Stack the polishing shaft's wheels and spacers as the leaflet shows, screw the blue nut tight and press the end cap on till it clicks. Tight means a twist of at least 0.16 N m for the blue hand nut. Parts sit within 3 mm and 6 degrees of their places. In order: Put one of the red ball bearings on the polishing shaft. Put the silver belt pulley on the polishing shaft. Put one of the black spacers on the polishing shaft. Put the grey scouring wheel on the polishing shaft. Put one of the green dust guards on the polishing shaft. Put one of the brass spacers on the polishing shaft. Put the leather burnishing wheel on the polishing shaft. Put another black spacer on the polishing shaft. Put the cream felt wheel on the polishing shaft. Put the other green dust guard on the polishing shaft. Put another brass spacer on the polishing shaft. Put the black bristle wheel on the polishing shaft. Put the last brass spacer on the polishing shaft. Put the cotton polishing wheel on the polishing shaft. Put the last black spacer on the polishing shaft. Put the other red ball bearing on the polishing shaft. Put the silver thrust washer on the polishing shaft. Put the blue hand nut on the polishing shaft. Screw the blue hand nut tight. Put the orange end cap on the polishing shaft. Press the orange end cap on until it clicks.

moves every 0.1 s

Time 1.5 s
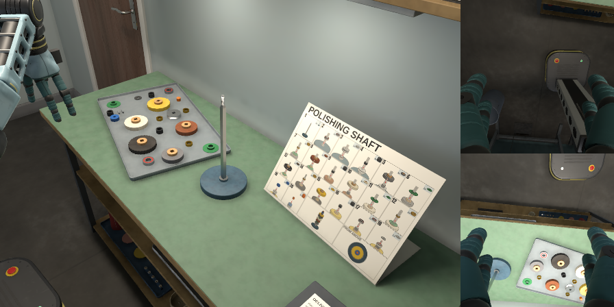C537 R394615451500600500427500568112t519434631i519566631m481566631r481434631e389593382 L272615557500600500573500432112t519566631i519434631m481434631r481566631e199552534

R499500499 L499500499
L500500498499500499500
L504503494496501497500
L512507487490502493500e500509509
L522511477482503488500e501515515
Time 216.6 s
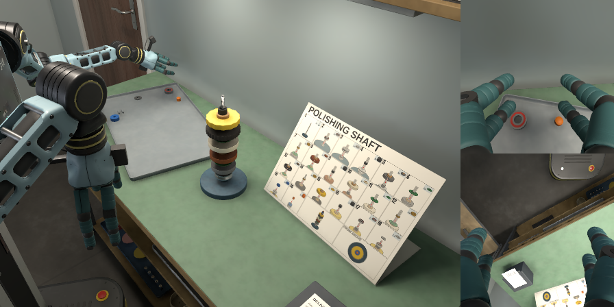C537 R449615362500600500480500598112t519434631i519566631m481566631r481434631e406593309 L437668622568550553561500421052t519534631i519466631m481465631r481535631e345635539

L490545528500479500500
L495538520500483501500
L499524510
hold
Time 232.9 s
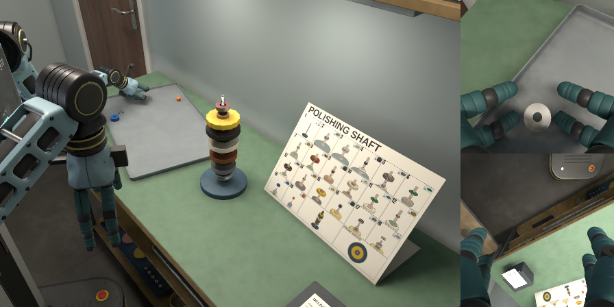C537 R449615362500600500480500598112t519434631i519566631m481566631r481434631e406593309 L405698620534570562587500451038t519527611i519473611m481473611r481526611e348650521

L499505500
hold
Lt500494499i500506499m500506499r500494499
L499503500t500495499i500505499m500505500r500495500
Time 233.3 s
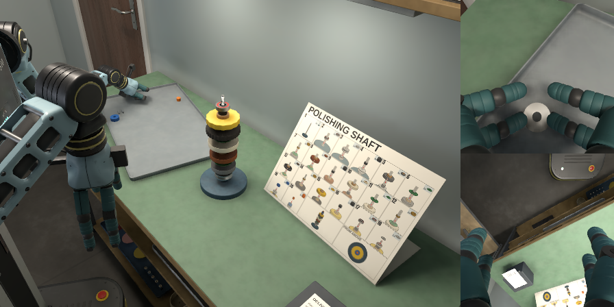C537 R449615362500600500480500598112t519434631i519566631m481566631r481434631e406593309 L405699620534571562587500451018t519517609i519483609m481482609r481518609e348650521

Lt500496500i500504500
Lt500500499i500501499m500502499r500498499
Lt500500499i500502498m500504498r500496498
Lm500504497r500496497
Lt500498499i500503498m500506497r500495497
L499501500
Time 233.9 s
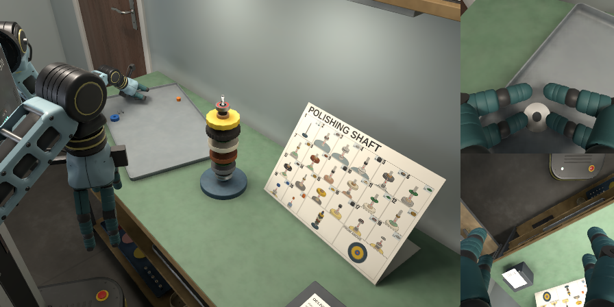C537 R449615362500600500480500598112t519434631i519566631m481566631r481434631e406593309 L405699620534571562587500451009t519513608i519488607m481482609r481517609e348650521

L499497500m500506498r500495498
L499493500i500501500
L499489500e494498502
L499483499500501500500
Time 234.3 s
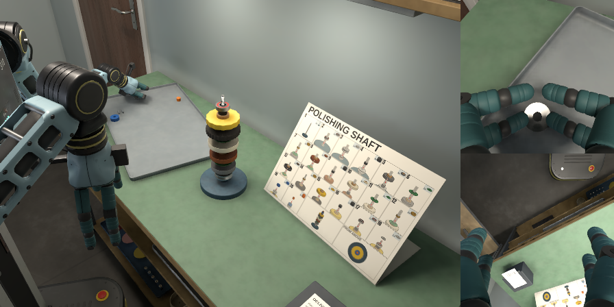C537 R449615362500600500480500598112t519434631i519566631m481566631r481434631e406593309 L405697620534571562587500451007t519512607i519489607m481483609r481517609e347650521

L501474497
L505467493499503500500
L514461486499505500500
L521460478499507501500
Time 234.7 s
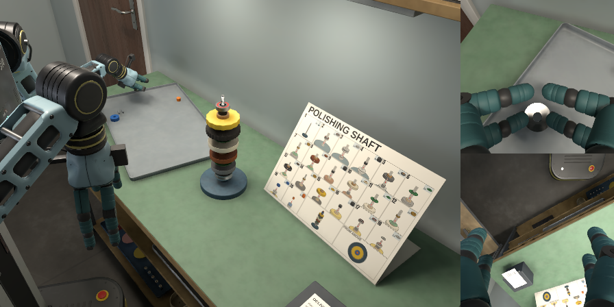C537 R449615362500600500480500598112t519434631i519566631m481566631r481434631e406593309 L407686617536571560585500448007t519512607i519489607m481483609r481517609e345649521

L527463470499508501500
L530467466499508500500
L532471463499508500500e502502497
L532474461499508500500e503502497
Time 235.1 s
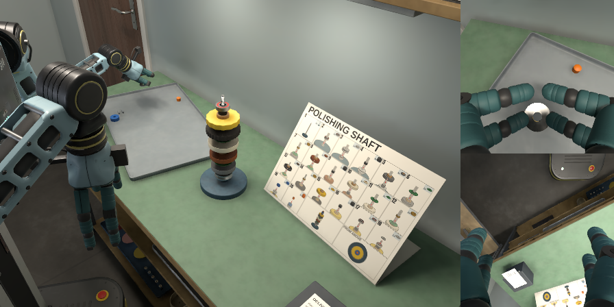C537 R449615362500600500480500598112t519434631i519566631m481566631r481434631e406593309 L418675606541572556580501441007t519512607i519489607m481483609r481517609e345650520

L532476460499508500500e504502497
L532477460499508500500e507503496
L532478459500508499500e508503497
L532478458500508499500
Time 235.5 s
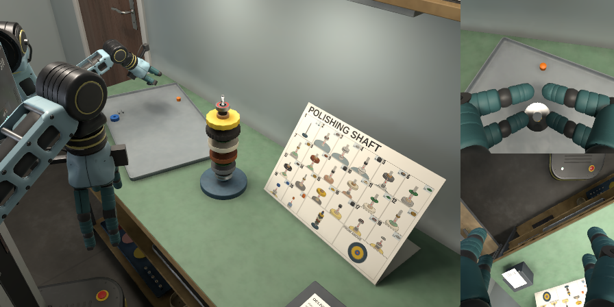C537 R449615362500600500480500598112t519434631i519566631m481566631r481434631e406593309 L429667593546572552575501434007t519512607i519489607m481483609r481517609e346651518

L531478458500509499500
L531478457499509499500
L530479457500509500500
L530479457500509500500e514500501
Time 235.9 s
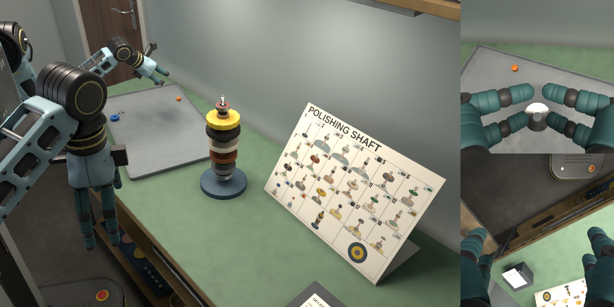C537 R449615362500600500480500598112t519434631i519566631m481566631r481434631e406593309 L440660578551572548568501427007t519512607i519489607m481483609r481517609e350652517

L530479457500509500500e515499502
L529479457500509499500e517499503
L528479457499510499500
L527479457499510499500
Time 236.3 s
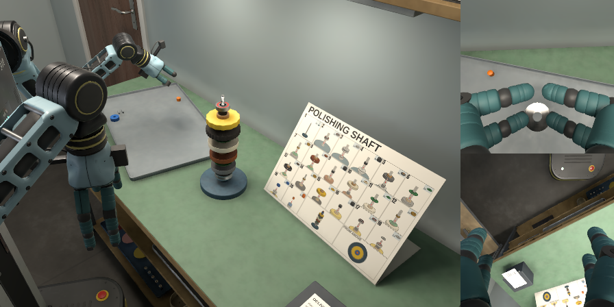C537 R449615362500600500480500598112t519434631i519566631m481566631r481434631e406593309 L450653563556572542560501420007t519512607i519489607m481483610r481517609e356652518

L527478457500510499500
L527478456500510499500
L527478456500510499500
L526477456500510500500e527495500
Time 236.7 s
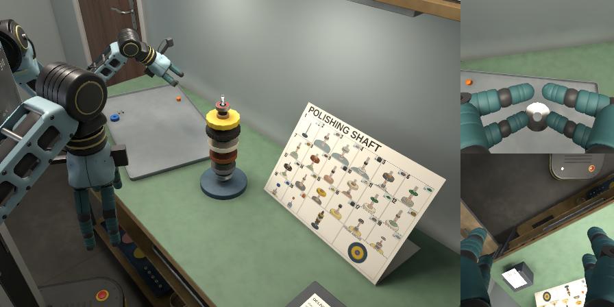C537 R449615362500600500480500598112t519434631i519566631m481566631r481434631e406593309 L460646548560571536551501414007t519512607i519489607m481483610r481517609e364651518

L525477456500510500500e528494500
L525477456499510500500e530493499
L525478456499510499500
L525477456499510499500
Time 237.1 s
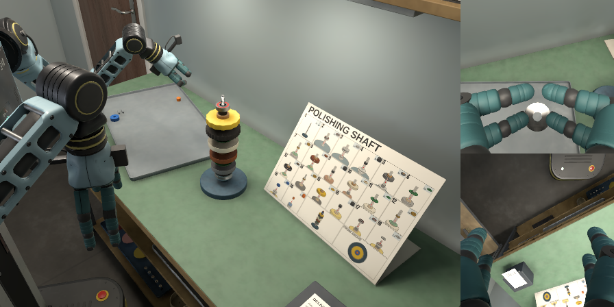C537 R449615362500600500480500598112t519434631i519566631m481566631r481434631e406593309 L469638533564571529541500409007t519512607i519489607m481483610r481517609e374649517

L524477455500510499500
L524477455500510499500
L523477455500510499500
L523477456499509499500
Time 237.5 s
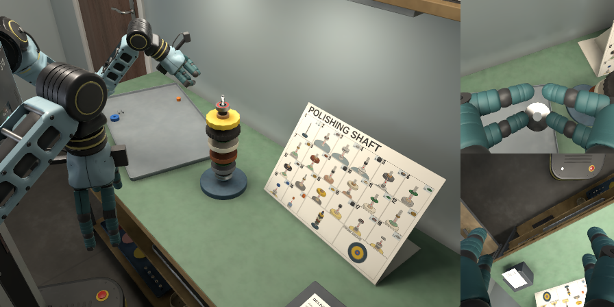C537 R449615362500600500480500598112t519434631i519566631m481566631r481434631e406593309 L477630517567571522530501405007t519512607i519489607m481483610r481517609e385646514

L523477455499509499500e533485487
L524478455499508499500e532484486
L524479455500507500500
L524480455500506500500
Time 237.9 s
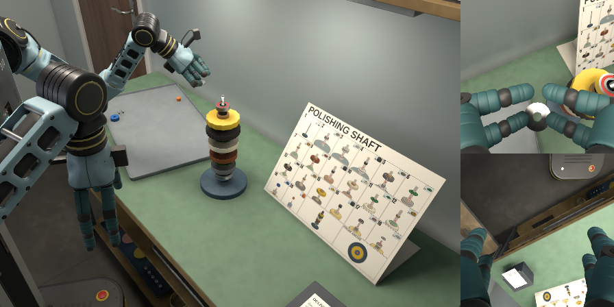C537 R449615362500600500480500598112t519434631i519566631m481566631r481434631e406593309 L486623502569571516522500402007t519512607i519489607m481483610r481517609e396641509

L525482454500505499500
L526484454500502499500
L528488455500499499500
L526494460499495499500
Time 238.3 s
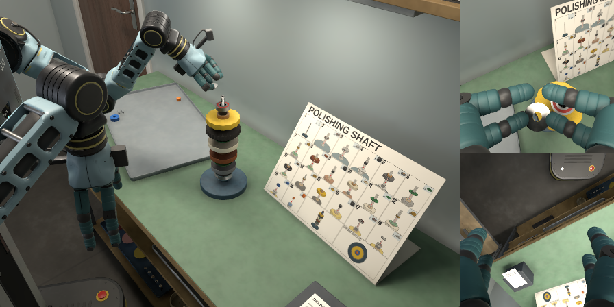C537 R449615362500600500480500598112t519434631i519566631m481566631r481434631e406593309 L496618486569571515520501402007t519512607i519489607m481483610r481517609e406634500

L523500469499493499500
L516503480499493499500
hold
hold
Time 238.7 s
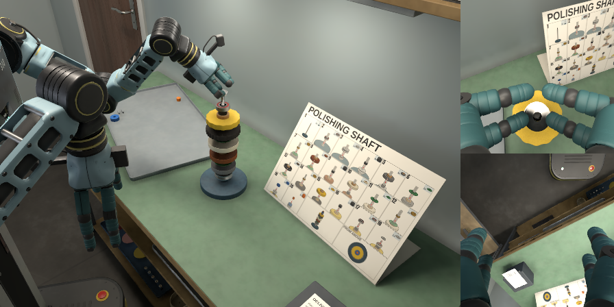C537 R450615362500600500480500598112t519434631i519566631m481566631r481434631e406593309 L502619479568571519527500404007t519512607i519489607m481483610r481517609e411630493

L499500501
hold
hold
L499502500
L499504500
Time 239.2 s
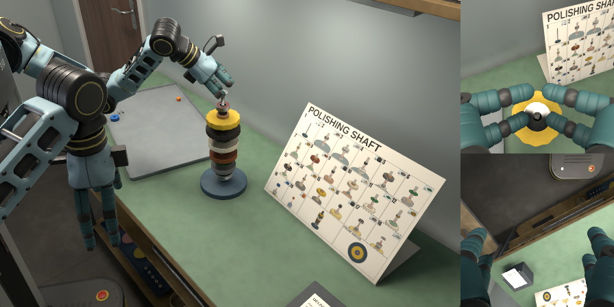C537 R449615362500600500480500598112t519434631i519566631m481566631r481434631e406593309 L502619479568570519527500404007t519512607i519489607m481483610r481517609e411630493

L499505501
L498504501
L498504501
L499504501e499500504
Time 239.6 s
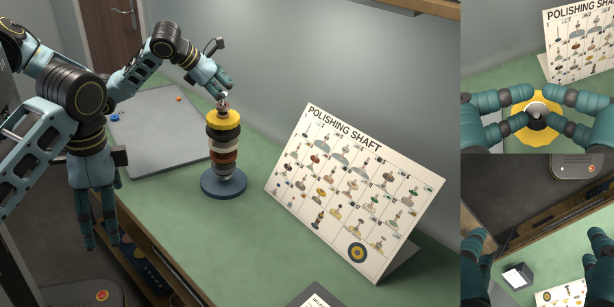C537 R449615362500600500480500598112t519434631i519566631m481566631r481434631e406593309 L501621479568570519527500404007t519512607i519489607m481483610r481517609e410631493

L499503501
hold
hold
hold
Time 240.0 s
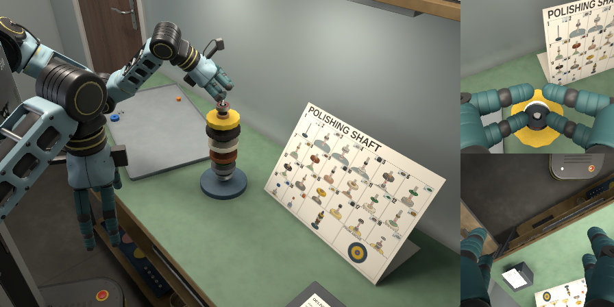C537 R449615362500600500480500598112t519434631i519566631m481566631r481434631e406593309 L501621479568570519527500404007t519512607i519489607m481483610r481517609e410631494

L499500500500500500500
L499501500
L499504500
L499507500
L499510501
L500512501
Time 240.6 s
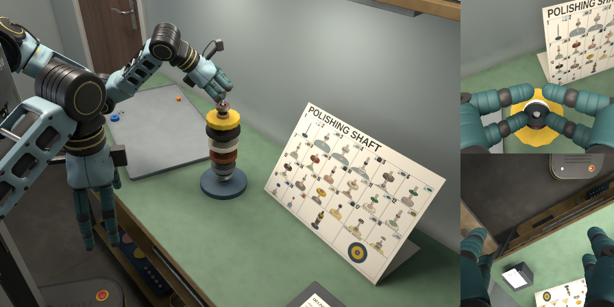C537 R449615362500600500480500598112t519434631i519566631m481566631r481434631e406593309 L501622479568570519527500404007t519512607i519489607m481482609r481517608e410631494

L501514501r500495498
L502515502
L503517502
L504517503
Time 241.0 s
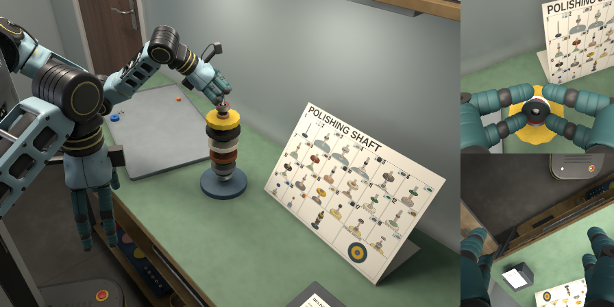C537 R448614362500600500480500598112t519434631i519566631m481566631r481434631e406593309 L500624478568571519527500404007t519512607i519489607m481482609r481516606e409632494

hold
Lt500499500
Li500501500m500503499r500498500
Lt500501502i500498503m500500503r500501503
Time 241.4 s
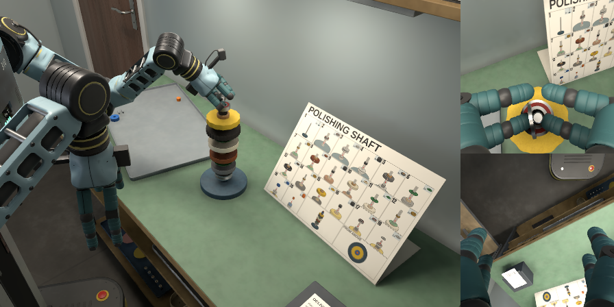C537 R450615362500600500480500598112t519434631i519566631m481566631r481434631e406593309 L502628479568571519527500404006t519511607i519489607m481487607r481512607e408634494

L497498499
Li500498502
hold
Li500499500
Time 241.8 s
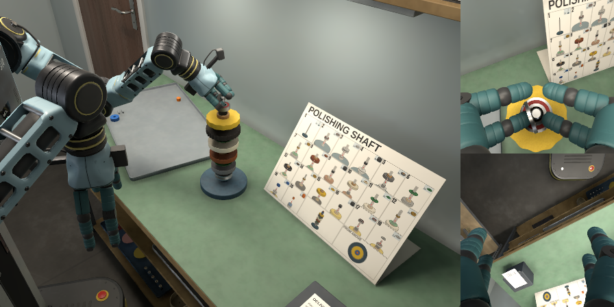C537 R449615362500600500480500598112t519434631i519566631m481566631r481434631e406593309 L501628479568571519527500404009t519513609i519488609m481486610r481513609e408634494

Lm500501500
hold
Lt500503500i500497500m500499500r500502500
Lm500498499
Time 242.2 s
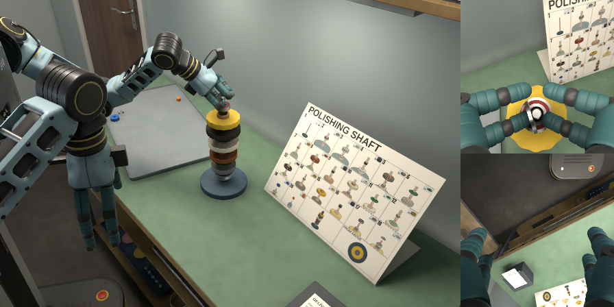C537 R449615362500600500480500598112t519434631i519566631m481566631r481434631e406593309 L502628479568571519527500404011t519513609i519487609m481486610r481513609e408634494

hold
hold
hold
Lr500501500
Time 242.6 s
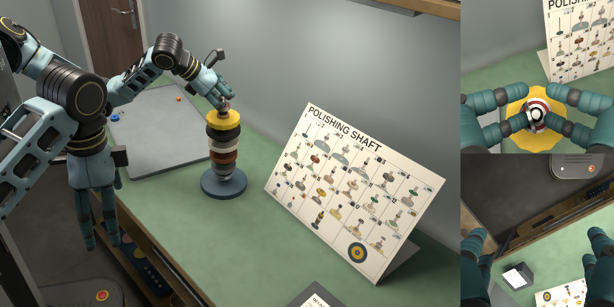C537 R449615362500600500480500598112t519434631i519566631m481566631r481434631e406593309 L502628479568571519527500404015t519515609i519484609m481484609r481515609e408634494

hold
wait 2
L497499502500496500500
L496498503500492500500
L495497504500488500500
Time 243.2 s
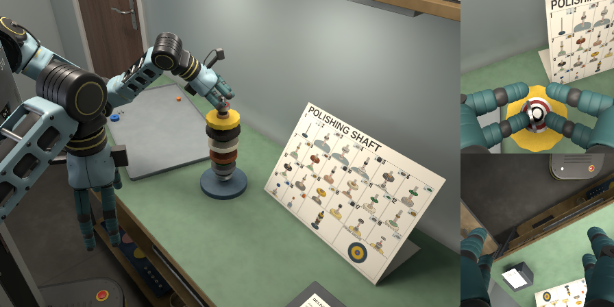C537 R449615362500600500480500598112t519434631i519566631m481566631r481434631e406593309 L501628479567571522531500405015t519516609i519484609m481484609r481516609e408634494

L495497504500485500500
L494496503500483500500
L494496503500482500500
L494497502500484500500
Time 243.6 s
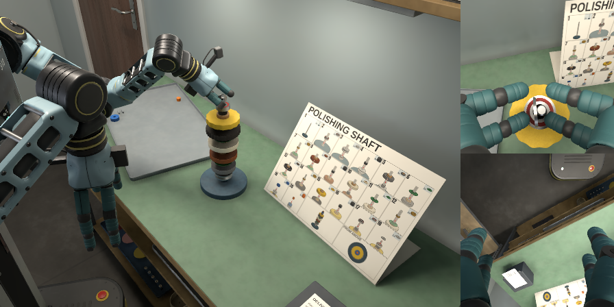C537 R449615362500600500480500598112t519434631i519566631m481566631r481434631e406593309 L500627481562571534548500412015t519516609i519484609m481484609r481516609e409632490

L495497502500487500500
hold
hold
hold
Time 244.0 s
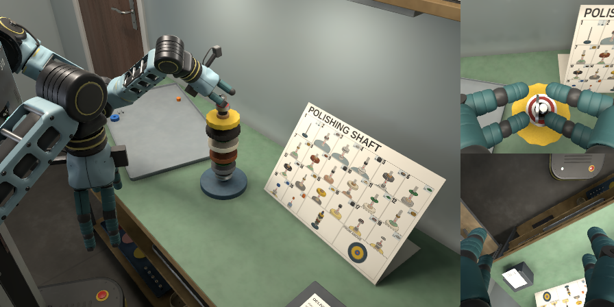C537 R449615362500600500480500598112t519434631i519566631m481566631r481434631e406593309 L499626481558571540557500418015t519516609i519484609m481484609r481516609e411630488

hold
hold
Lt500495500i500505500m500505500r500495500
hold
L498500501t500495500i500505500m500505500r500495500
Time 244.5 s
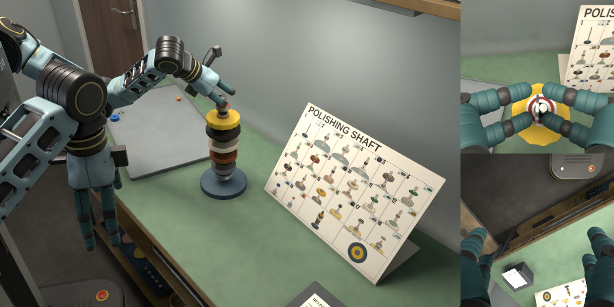C537 R449615362500600500480500598112t519434631i519566631m481566631r481434631e406593309 L499626481558571540557500418007t519511609i519488609m481488609r481513610e411630488

Lt500495500i500505500m500505500r500500499
Lt500495500i500505500m500505500r500500499
Lt500495500i500505500m500505500
Lt500498500i500503500m500503500
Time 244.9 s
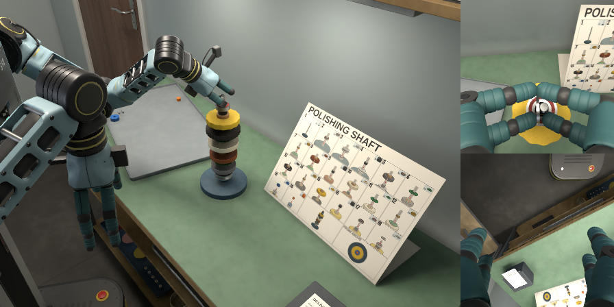C537 R449615362500600500480500598112t519434631i519566631m481566631r481434631e406593309 L499626481558571540557500418000t519506609i519492609m481492609r481513609e410631488

Lt500499498i500502498m500501498r500496498
Lt500498497i500504496m500503497r500494497
Li500504495m500504496r500493496
Lt500497498i500505496r500493496
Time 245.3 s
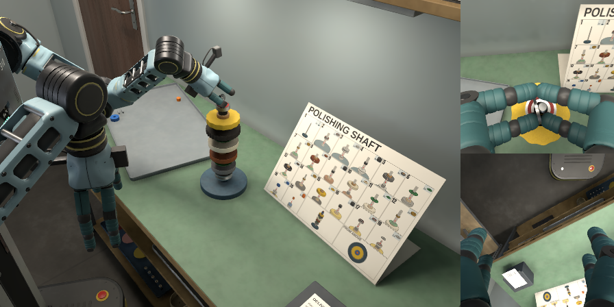C537 R450615362500600500480500598112t519434631i519566631m481566631r481434631e406593309 L499626481558571540557500418000t519506608i519494608m481495607r481511609e410631488

Lm500503498
hold
hold
L498499502
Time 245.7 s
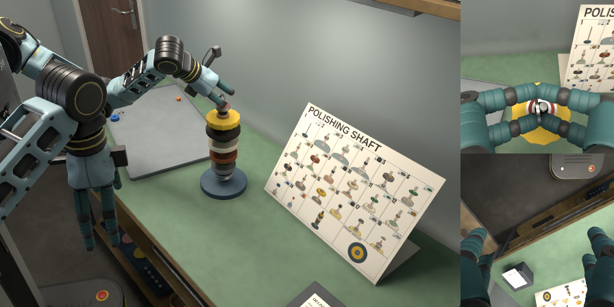C537 R449615362500600500480500598112t519434631i519566631m481566631r481434631e406593309 L498626481558571540557500418000t519506608i519494608m481495607r481510608e410631488

L498499501
L498498500
hold
L497497500
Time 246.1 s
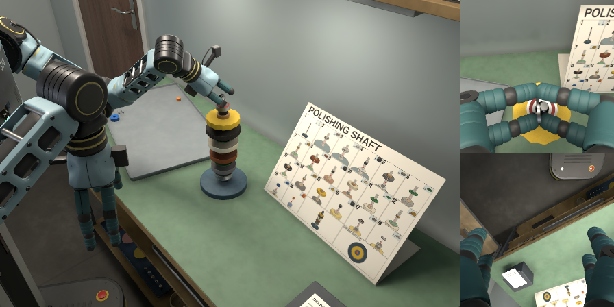C537 R450615362500600500480500598112t519434631i519566631m481566631r481434631e406593309 L498626481558571540557500418000t519506608i519494608m481495607r481510608e410631488

L497497500
L497497501
L498497501
L498498501
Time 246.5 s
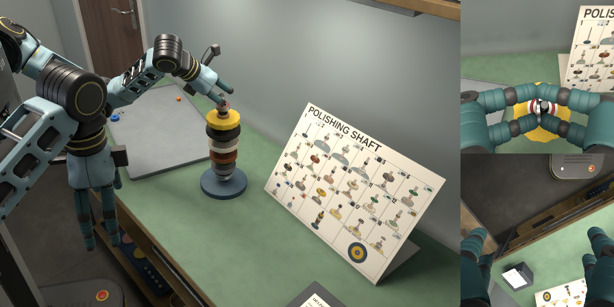C537 R449615362500600500480500598112t519434631i519566631m481566631r481434631e406593309 L498625481558571540557500418000t519506608i519494608m481495607r481510608e411630488

hold
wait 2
L495498504
L492497507
L490497510
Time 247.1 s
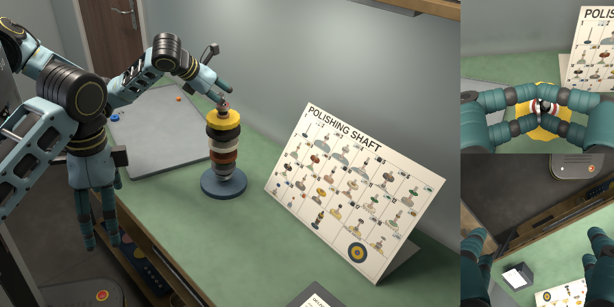C537 R450615362500600500480500598112t519434631i519566631m481566631r481434631e406593309 L497624481558571540557500418000t519506608i519494608m481495607r481510608e410631488

L491498512500502499500e496506512
L492501516500504498500
L492503520500507498500
L492508525499510497500
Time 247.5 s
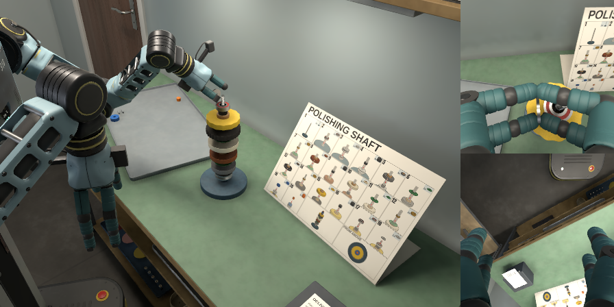C537 R449615362500600500480500598112t519434631i519566631m481566631r481434631e406593309 L494625486561570538554499416000t519506608i519494608m481495607r481510608e408634493

L490511529499512496500
L489516532499513496500
L487519533498513496500
L487523533497512496500r500496498e465519528
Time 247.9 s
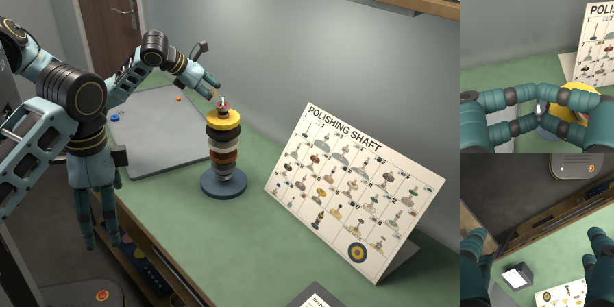C537 R449615362500600500480500598112t519434631i519566631m481566631r481434631e406593309 L491629496569567527541496409000t519506608i519494608m481495607r481510608e399641502

L487526531496510496500e463518526
L487530529496508497500
L486533526496506498500
L486535523495504499500
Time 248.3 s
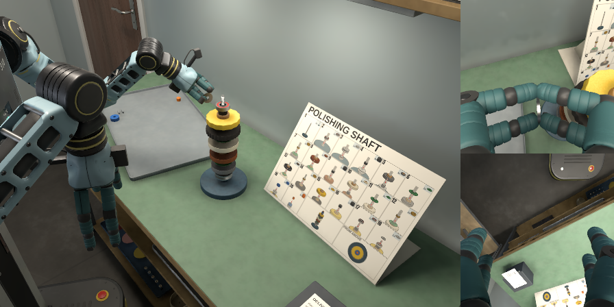C537 R449615362500600500480500598112t519434631i519566631m481566631r481434631e406593309 L487639505574566517530490405000t519506608i519494608m481495607r481509608e386647509

L485536521495503499500
L485537519494502500500
L485538517494501501500
L484538517493500502500e474506506
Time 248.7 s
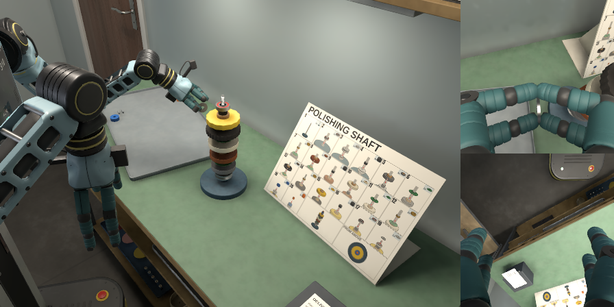C537 R449615362500600500480500598112t519434631i519566631m481566631r481434631e406593309 L483652512574566510527484405000t519506608i519494608m481495607r481509608e374651512

L484538516493500503500e476504506
L483537516493501504500
L483537515493502505500
L483537516493504506500
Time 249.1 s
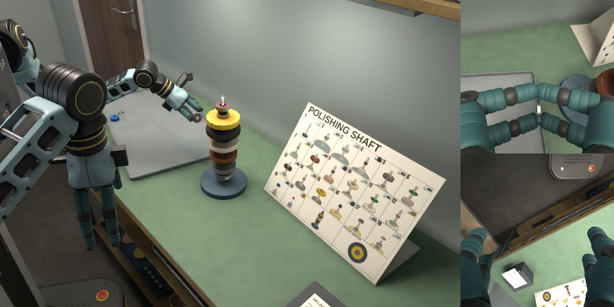C537 R449615362500600500480500598112t519434631i519566631m481566631r481434631e406593309 L477665517571570504527477407000t519506608i519494608m481495607r481509608e366653513

L484538515493505507500
L485538514493507508500
L485539513493508508500
L487538511493510508500
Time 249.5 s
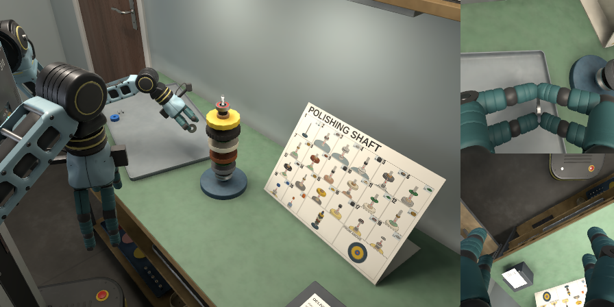C537 R449615362500600500480500598112t519434631i519566631m481566631r481434631e406593309 L472678521565576492522471407000t519506608i519494608m481495607r481509608e362652516

L488536510494510508500
L491531508495509507500
L493527506497508506500
L494521504498507504500
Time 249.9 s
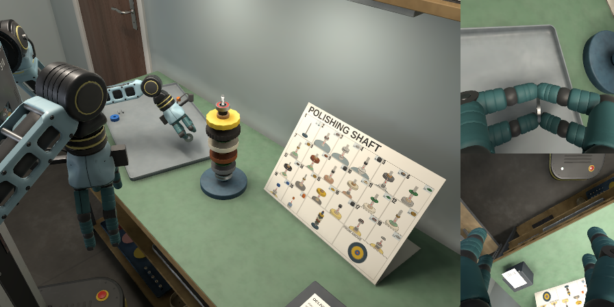C537 R449615362500600500480500598112t519434631i519566631m481566631r481434631e406593309 L469690524557580481515467407000t519506608i519494608m481495607r481509608e363651519

L495516503498505503500
L497509502499503502500
hold
L499500500
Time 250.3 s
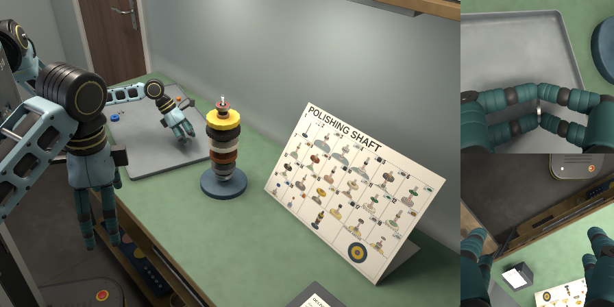C537 R449615362500600500480500598112t519434631i519566631m481566631r481434631e406593309 L468694525553581477511466407000t519506608i519494608m481495607r481509608e364650520

hold
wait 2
L499501500499500500500
L499504500498500500500
L499505500497500500500
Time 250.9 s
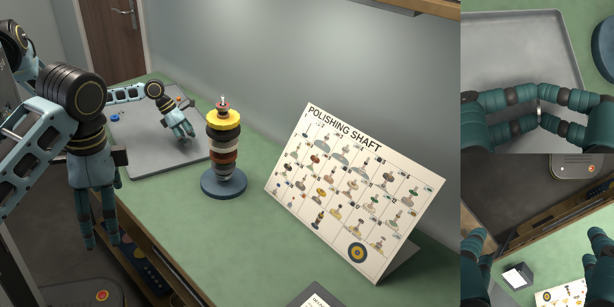C537 R449615362500600500480500598112t519434631i519566631m481566631r481434631e406593309 L468695525553581476511465407000t519506608i519494608m481495607r481509608e364650520

L499506500497500499500
L499506500497500499500
L499506500497500499500
L499506500497500500500
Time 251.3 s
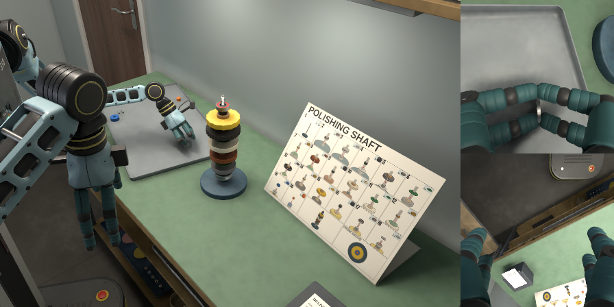C537 R449615362500600500480500598112t519434631i519566631m481566631r481434631e406593309 L468697524554580473511462408000t519506608i519494608m481495607r481509608e364650519

L499504500497500500500
L499503500
hold
hold
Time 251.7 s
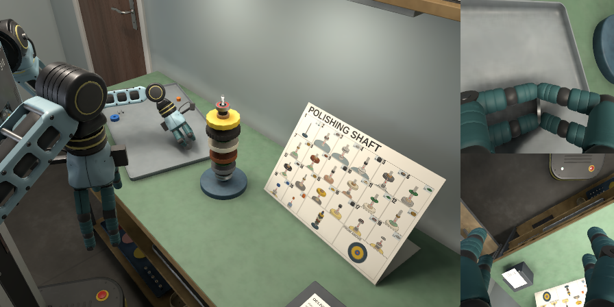C537 R449615362500600500480500598112t519434631i519566631m481566631r481434631e406593309 L468698524554579471511459409000t519506608i519494608m481495607r481509608e365650519

hold
hold
Li500504498
L499500500t500503501i500498500m500497501r500501500
L498500500t500513502i500488502m500487503r500510502
